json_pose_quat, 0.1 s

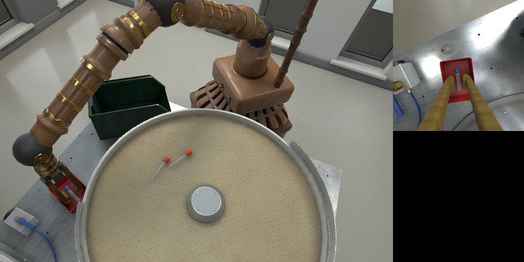R 1017 464 26, 0 0 -100, -87 -50 0, 28. Camera 755 967 990, -24 -53 -81, -94 35 6
{"arm": {"position": [1.017, 0.464, 0.026], "rotation": [0.002, 0.866, -0.500, -0.001], "gripper": 0.028}}

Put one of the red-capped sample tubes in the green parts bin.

{"arm": {"gripper": 0.033}}
